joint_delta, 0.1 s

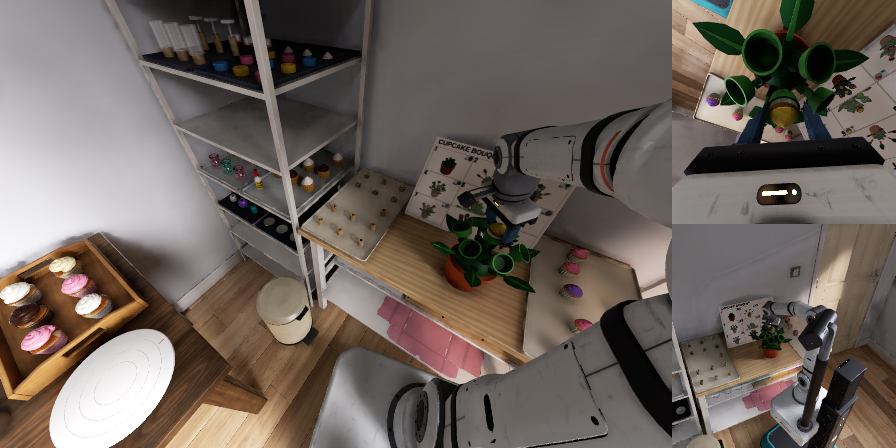R joints 1 -1 119 -22 54 71, 474 -71 232, 17 -30 -94, 87 50 -1, 54. Torso joints 391. Base. Camera -2 177 641, 64 23 -74, 34 -94 0

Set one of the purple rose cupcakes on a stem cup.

R494489492504519497500 B500500500
